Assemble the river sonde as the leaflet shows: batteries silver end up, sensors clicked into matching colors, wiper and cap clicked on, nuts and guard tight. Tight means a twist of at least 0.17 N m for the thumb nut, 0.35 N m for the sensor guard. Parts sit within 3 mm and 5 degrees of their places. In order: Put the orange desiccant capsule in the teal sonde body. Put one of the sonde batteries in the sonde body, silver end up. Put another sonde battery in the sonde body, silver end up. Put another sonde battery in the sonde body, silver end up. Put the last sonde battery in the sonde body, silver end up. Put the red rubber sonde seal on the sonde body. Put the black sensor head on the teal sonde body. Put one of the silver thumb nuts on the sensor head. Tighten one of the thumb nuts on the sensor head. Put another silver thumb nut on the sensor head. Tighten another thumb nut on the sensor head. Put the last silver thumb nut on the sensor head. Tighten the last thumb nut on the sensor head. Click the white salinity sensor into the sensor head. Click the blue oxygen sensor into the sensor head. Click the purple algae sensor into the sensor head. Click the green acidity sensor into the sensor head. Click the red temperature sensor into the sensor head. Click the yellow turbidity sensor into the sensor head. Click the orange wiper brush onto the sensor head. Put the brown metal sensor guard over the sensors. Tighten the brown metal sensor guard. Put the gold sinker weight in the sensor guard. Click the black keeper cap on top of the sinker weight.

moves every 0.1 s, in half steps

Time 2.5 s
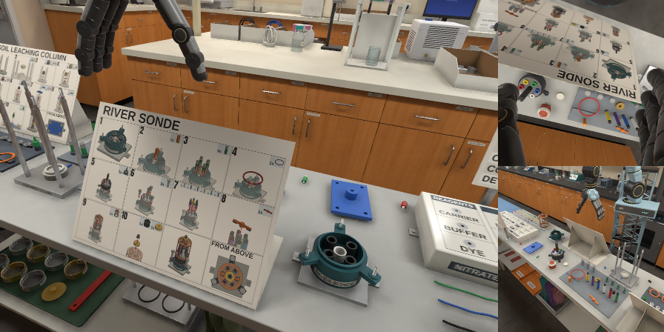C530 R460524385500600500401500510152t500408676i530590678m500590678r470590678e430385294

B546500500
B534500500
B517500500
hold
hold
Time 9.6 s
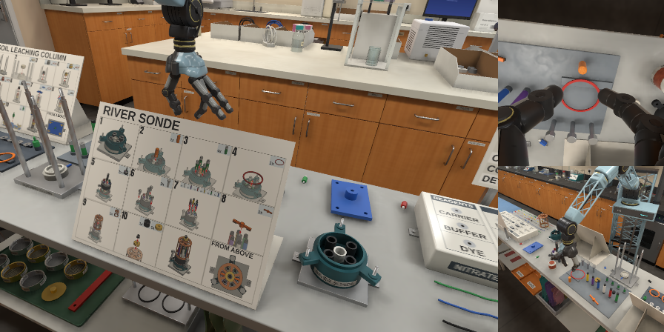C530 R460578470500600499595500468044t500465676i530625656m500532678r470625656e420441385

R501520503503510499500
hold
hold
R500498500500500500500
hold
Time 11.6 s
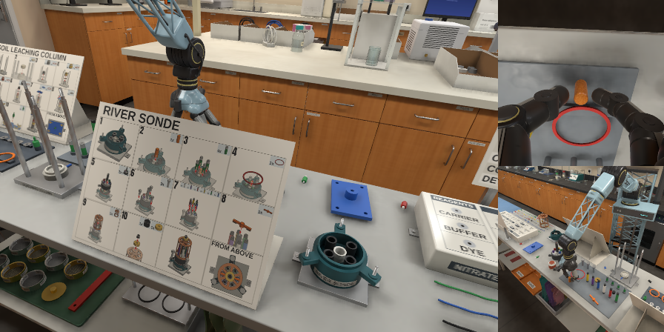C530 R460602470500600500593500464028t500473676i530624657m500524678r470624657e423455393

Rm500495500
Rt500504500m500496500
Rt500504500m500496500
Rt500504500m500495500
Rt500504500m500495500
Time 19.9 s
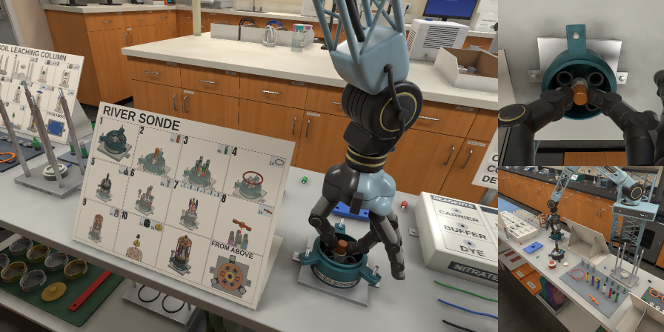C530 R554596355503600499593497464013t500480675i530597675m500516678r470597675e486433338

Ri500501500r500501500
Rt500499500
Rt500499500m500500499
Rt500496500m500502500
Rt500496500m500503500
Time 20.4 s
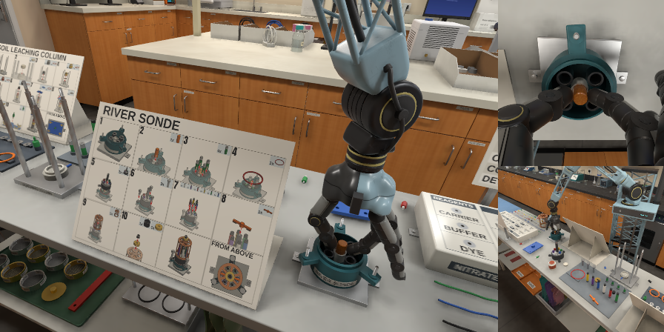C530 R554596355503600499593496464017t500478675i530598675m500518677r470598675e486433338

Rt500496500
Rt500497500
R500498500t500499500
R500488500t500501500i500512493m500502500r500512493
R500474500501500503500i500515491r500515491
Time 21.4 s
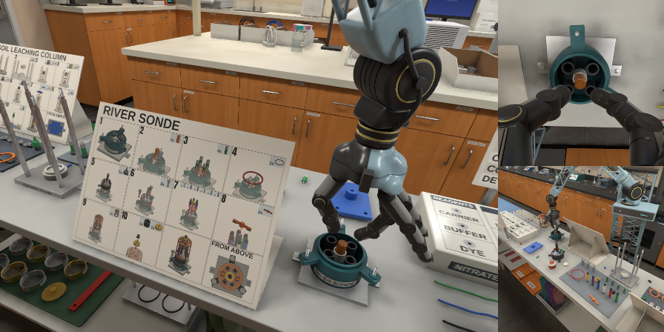C530 R554585355501600500593499464024t500475676i530623658m500523678r470623658e483426335

R500494500
hold
hold
R506486518t500501500m500499501
R513470536t500503499m500497499
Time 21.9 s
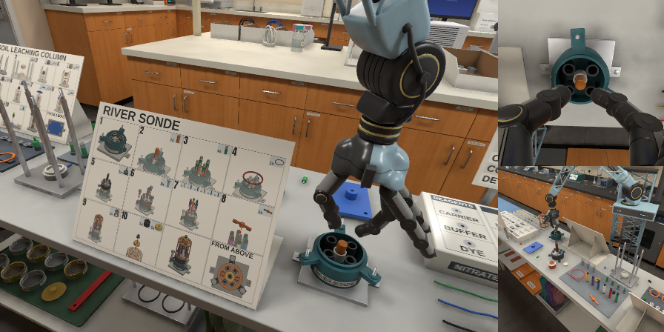C530 R555583357500600500593500464024t500475676i530624657m500522678r470624657e482426335

R519452558t500501500i500500499m500499500r500500499
R520442571e481496520
R517438579i500501499r500501499e480496522
R508442579e477496525
R488450582500502500500e470494531
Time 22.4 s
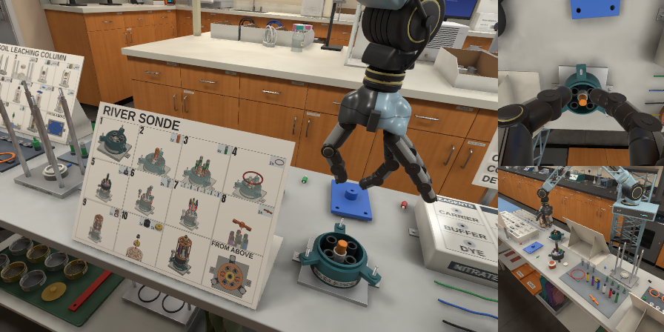C530 R559568376500600500593500464022t500476676i530625656m500521678r470625656e477425341

R465460583500506500500e463492532
R444474578500506500500
R430486570500506500500
R421492565500506500500
R418494561500506500500
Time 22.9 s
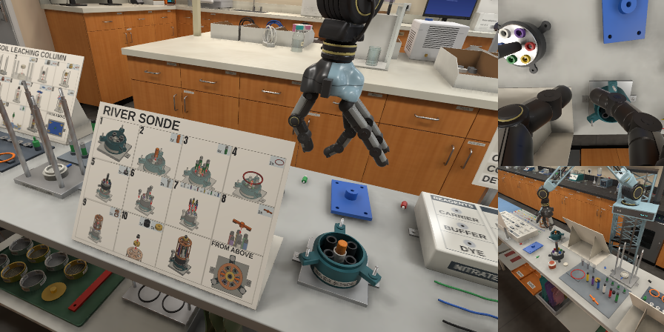C530 R542563395500600500591500458022t500476676i530625657m500521678r470625657e465422349

R418496561500506500500
R418498561500508500500
R418496561500508500500
R417496559500506500500
R415498558500506500500
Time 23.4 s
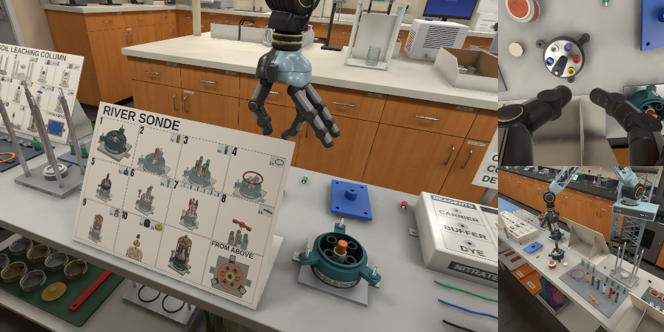C530 R523562409500600500588500453022t500476676i530625657m500521678r470625657e451418356

R414498555499508502500
R411500554499508502500
R409500551500508500500
R407502546500508500500
R407502541500510500500
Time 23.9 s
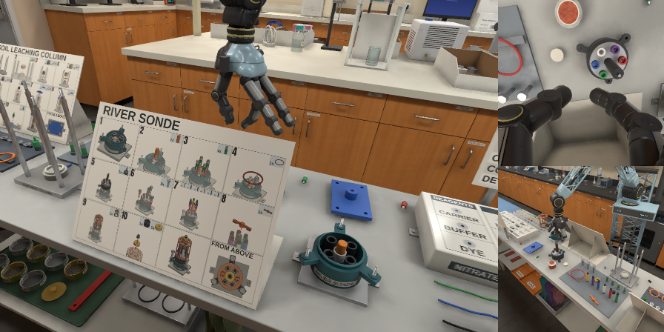C530 R497562424500600499584499446022t500476676i530625657m500521678r470625657e437417362

R407506537502510501500
R406506534502510501500
R404508532500510500500
R404508532500512500500e450498512
R403508531499512502500
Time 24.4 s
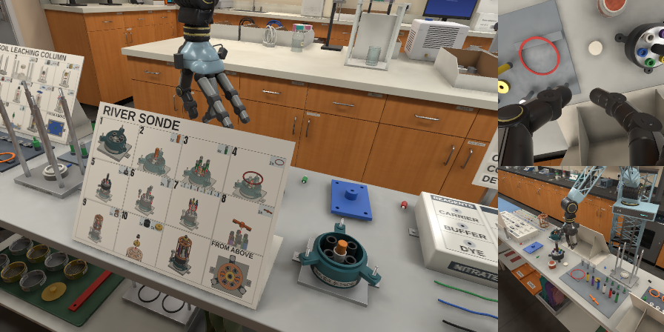C530 R475564432500600500579500438022t500476676i530625657m500521678r470625657e422416365

R404508527499510502500
R402510527500510500500
R400508528500512500500
R400508528500512500500
R402508528500510500500
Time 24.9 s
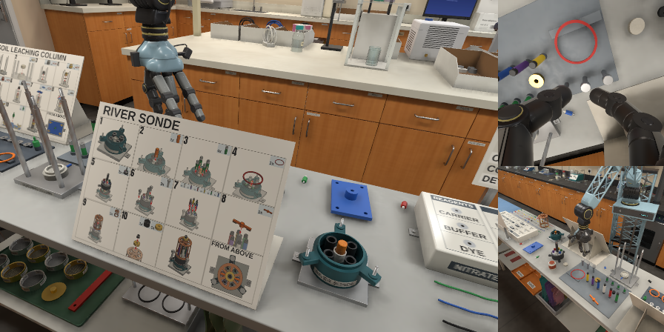C530 R446566440500600500571500430022t500476676i530625657m500521678r470625657e407416368

R403510529500510500500
R404510527500512500500
R404516523500510500500
R404522518502510501500
R407538509
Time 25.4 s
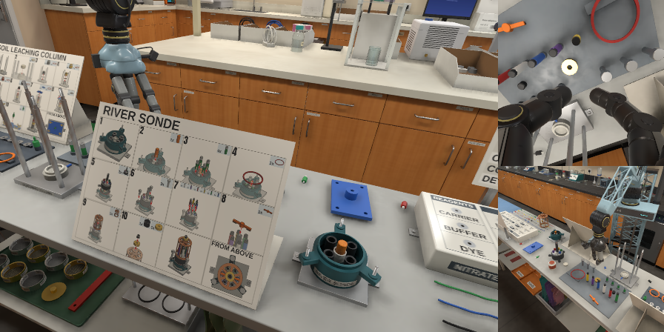C530 R423570446500600500564500424022t500476676i530625657m500521678r470625657e391419371

R416552500499504502500
R424564490
R434568486
R447556487
R465540490
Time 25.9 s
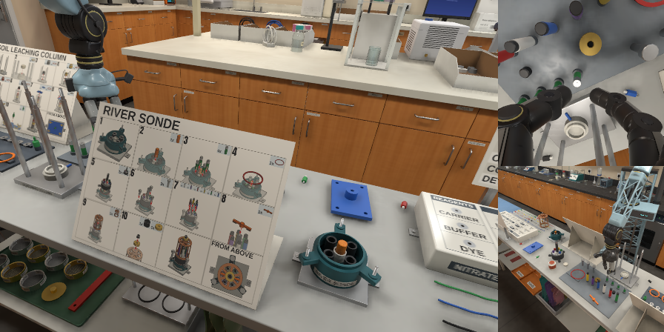C530 R403586444500600499563500422022t500476676i530625657m500521678r470625657e382426375

R483520495
hold
hold
hold
hold
R500512500
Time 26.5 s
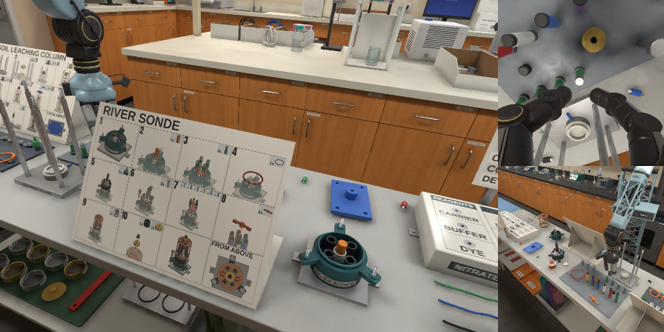C530 R402588443500600499563500422022t500476676i530625657m500521678r470625657e381427376

R499528502
R499544502
R499550502
R501544498e509526521
R500530500e508516512
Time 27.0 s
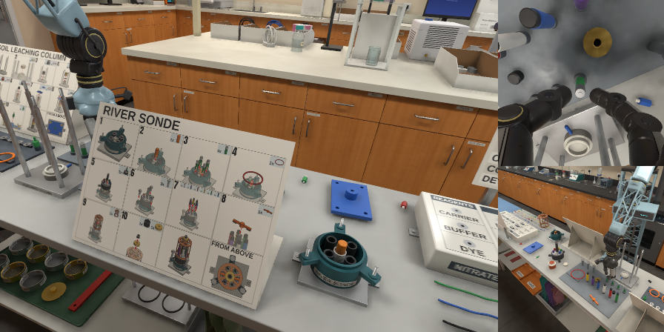C530 R402598444500600499563500422022t500476676i530625657m500521678r470625657e381434381

R500514500e504508506
Re502502501
hold
hold
hold
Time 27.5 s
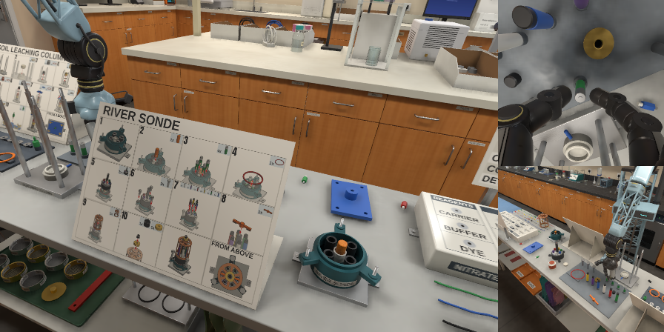C530 R402600444500600499563500422022t500476676i530625657m500521678r470625657e382435382

Rt500502500m500499500
Rt500505500m500496500
Rt500505500
Rt500505500m500495500
Rt500505500m500495500
Rt500505500m500495500
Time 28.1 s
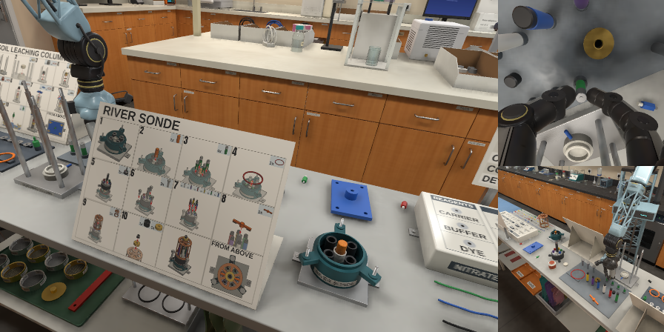C530 R402600444500600499563500422012t500482676i530625657m500517678r470625657e382435382

Rt500502499m500497499
Rt500506497i500495504m500490496r500495504
Rt500510495i500493506m500484492r500493506
Rt500511495i500493506m500483492r500493506
Rt500511496i500492506m500483493r500492506
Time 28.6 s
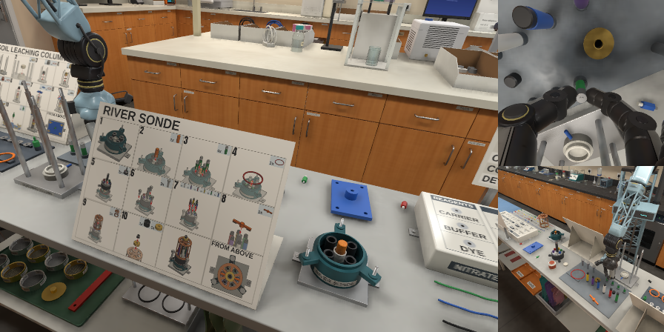C530 R402600444500600499563500422008t500483675i530619662m500515677r470619662e382435382

Ri500492506r500492506
Ri500492506r500492506
Ri500492505r500492505
Ri500492505r500492505
R500496500i500492505r500492505
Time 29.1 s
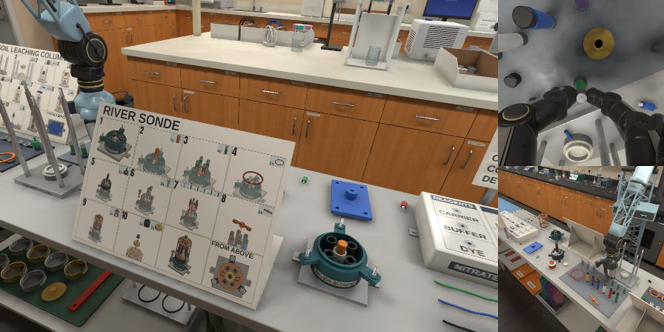C530 R402600444500600499563500422008t500484676i530608670m500515678r470607670e382435382

R500476500i500492504r500492504
R502452501
R516428504
R530416510i500496502r500496502
R552418515
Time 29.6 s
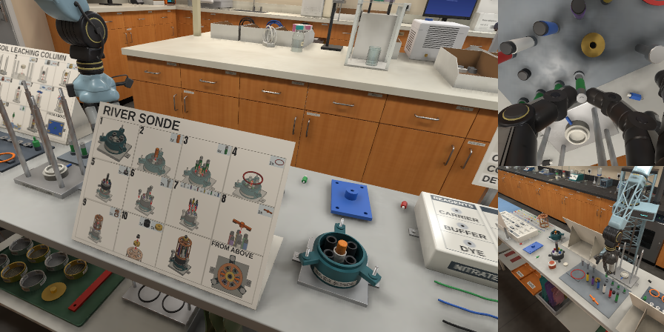C530 R405586445500600500563500422008t500484676i530598675m500515678r470598675e383427376

R568426519
R578434520
R583440515500502500500
R587450504
R592460493
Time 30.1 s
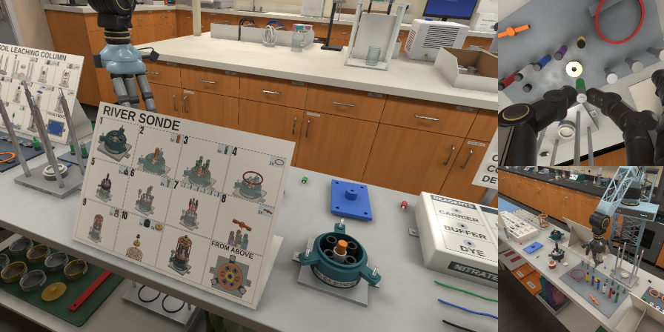C530 R425570448499600500562500422008t500484676i530595676m500515678r470595676e392420372

R597472480500502500500
R599478470500504500500
R596484466
R596488468498504499500
R597488469e554492490
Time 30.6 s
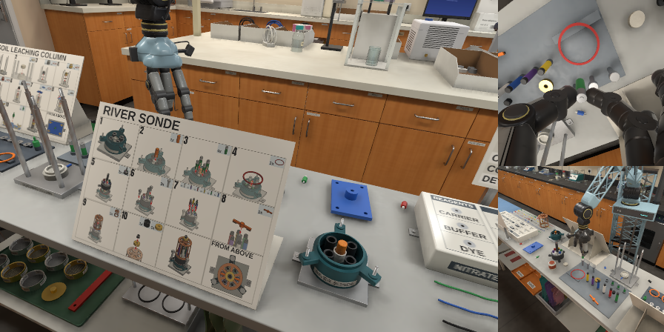C530 R450564441499600500561500420008t500484676i530595676m500515678r470595676e405417369

R598486467501502498500
R601486466501504498500
R599490465500504500500
R597490469
R598488467500504500500
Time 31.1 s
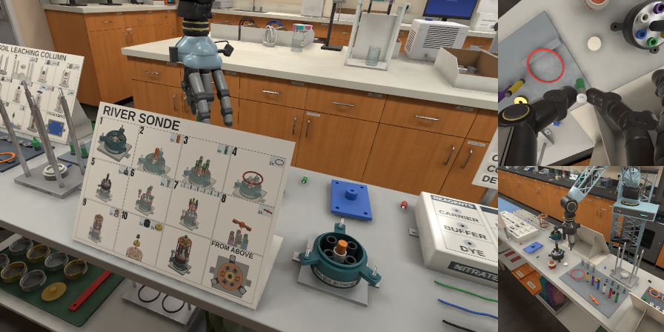C530 R476561433500600500559500419008t500484676i530595676m500515678r470595676e420416366

R597488465
R594492461500504500500
R596494457501504498500
R595496455501504498500
R591498453500506500500
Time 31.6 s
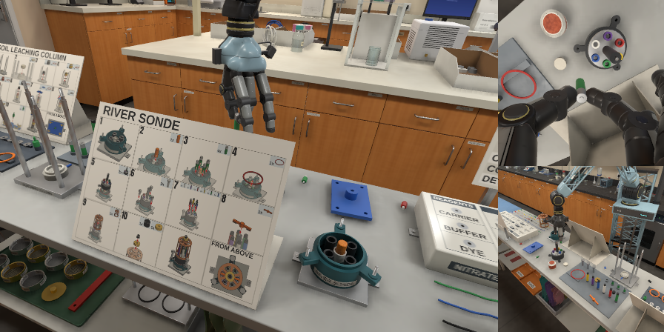C530 R499559424500600500556500417008t500484676i530595676m500515678r470595676e433417364

R592500451500506500500
R591502449500506500500
R586504445500506500500
R585506442501506498500
R585506440501506498500
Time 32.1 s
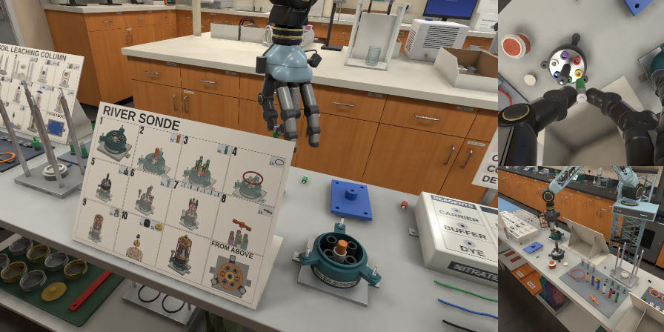C530 R525560409500600500551500414008t500484676i530595676m500515678r470595676e447420360

R584508439500506500500
R582508439500508500500
R582508439498508499500
R582506439499506497500
R584508439501506498500
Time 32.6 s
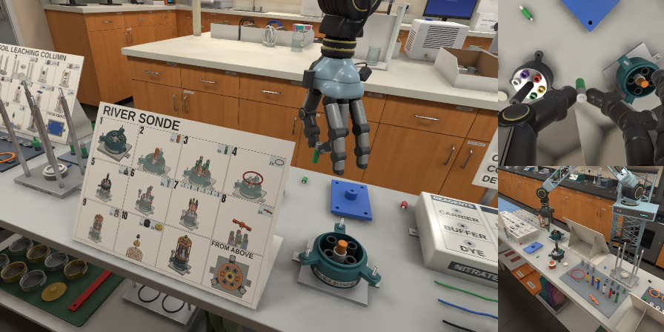C530 R544562394500600499546500411008t500484676i530595676m500515678r470595676e460424356

R582510439500506500500
R573518433500506500500
R559530427501506498500
R537544422501504498500
R514554419
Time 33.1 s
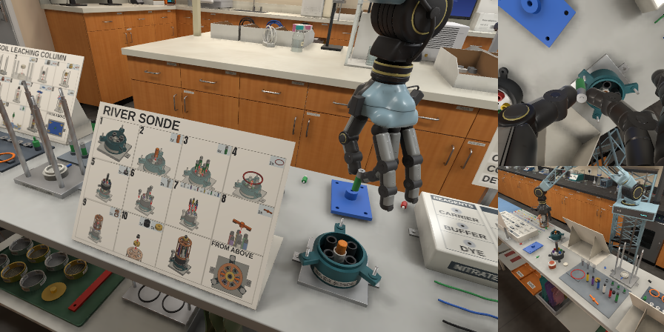C530 R563568374500600500541500409008t500484676i530595676m500515678r470595676e473430350

R493562423500502500500
R482562428
R481552442
R485536459
R491518479
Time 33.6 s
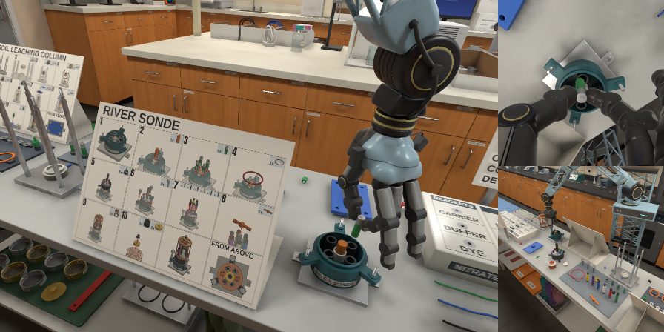C530 R560583358500600500541500409008t500484676i530595676m500515678r470595676e479431346

hold
hold
hold
hold
hold
R499504502498500499500
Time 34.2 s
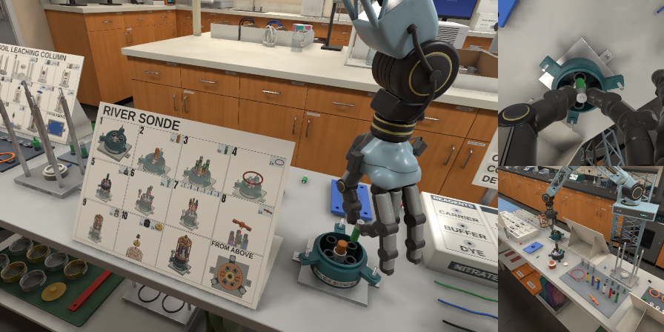C530 R560583357500600500541500409008t500484676i530595676m500515678r470595676e480432345

R500506504494500498500
R500508504494500498500
R499508502494500498500e497508512
R499510502
R499512502496500498500
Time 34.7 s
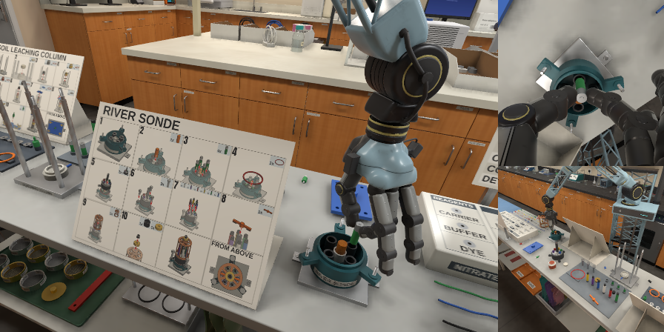C530 R560585358501600496540496409008t500484676i530595676m500515678r470595676e479434349

R499512502
R499510502
R500508500
R500510500
R500510500
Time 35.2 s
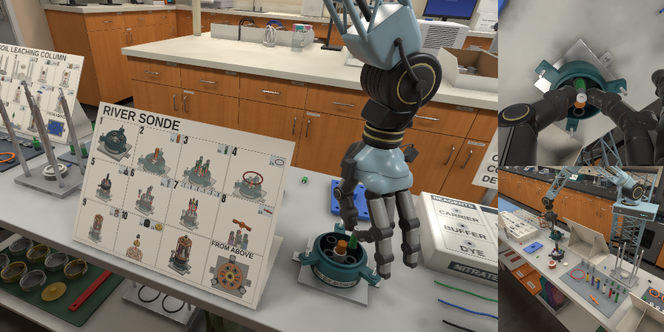C530 R560588358502600495540494409008t500484676i530595676m500515678r470595676e479436350

R500510500
R500510500
R498512499
R500510500
R500510500
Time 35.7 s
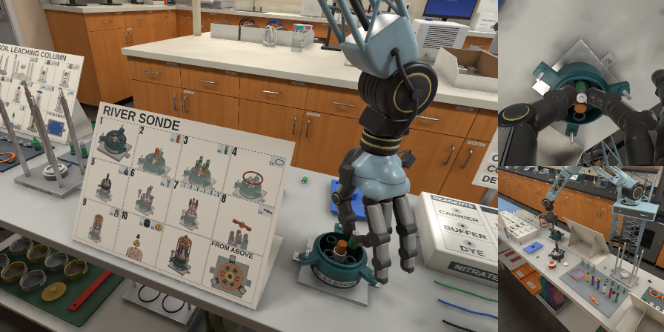C530 R560591358502600495541494409008t500484676i530595676m500515678r470595676e480438351

R500510500
R498510499
R500508500
R500508500
R500506500
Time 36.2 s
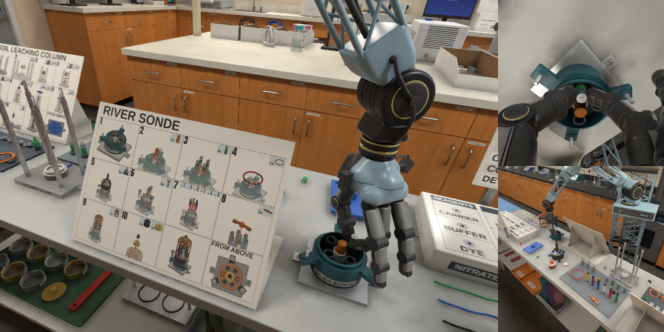C530 R560594358502600495540494409008t500484675i530595676m500515678r470595676e481439351

R500500500
hold
R500500500
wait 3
Rt500506498m500489496
Rt500501500m500498500
Rt500499500m500501500
hold
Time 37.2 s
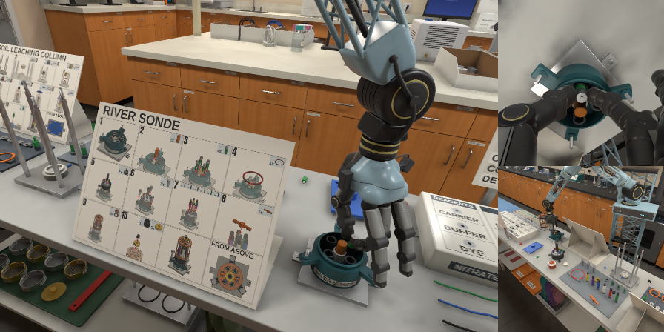C530 R560593358502600495540494409011t500483676i530595676m500517678r470595676e481439351

Rt500499499m500500499
Rt500499500m500501500
Rt500495500m500504500
Rt500493500i500513493m500505500r500513493
Rt500492501i500519489r500519490
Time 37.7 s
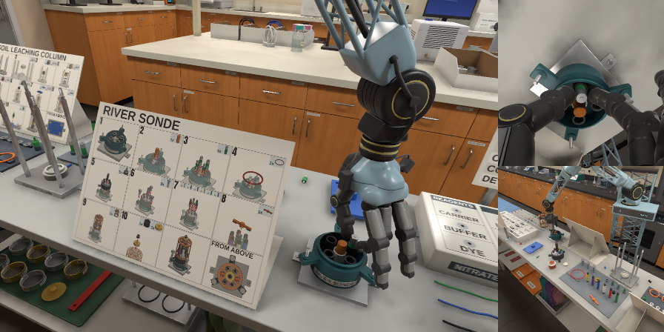C530 R560593358502600495540494409018t500480675i530602673m500521678r470602673e481439351

Rt500492501i500522486m500501500r500522486
R499488502504500502500t500492501i500516489r500514490
R498456504507500503500t500492502i500511492r500510492
R500440500509500504500t500496501i500506495r500507494
R499458497t500501500
